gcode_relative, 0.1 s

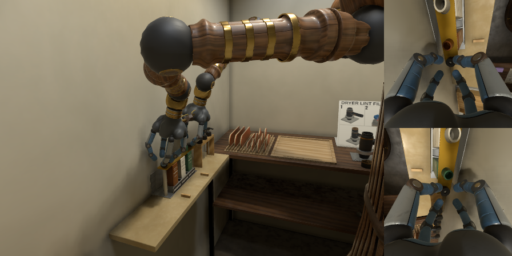R 713 -121 168, 31 0 -95, 76 -60 24, 44, tips 0 -32 178, 31 0 177, 0 31 177, -32 0 177. L 711 130 169, 30 0 -95, -76 -60 -24, 42, tips 0 30 179, 29 0 179, 0 -31 179, -29 0 179. Base. Camera 201 961 552, 40 -88 -27, -91 -41 -4

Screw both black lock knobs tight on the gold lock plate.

T1 G91 G1 X0.6 Y0.7 Z-4.1 A0.4 B2.8 C2.9 S39.4
T1 M100 (thumb) 0.0 -2.3 0.9
T1 M100 (middle) 0.0 1.3 0.7
T2 G91 G1 X0.6 Y0.4 Z-4.0 A-0.2 B2.5 C6.8 S36.4
T2 M100 (thumb) 0.0 1.9 -0.9
T2 M100 (index) 0.5 0.2 -1.0
T2 M100 (middle) 0.0 -1.2 -0.9
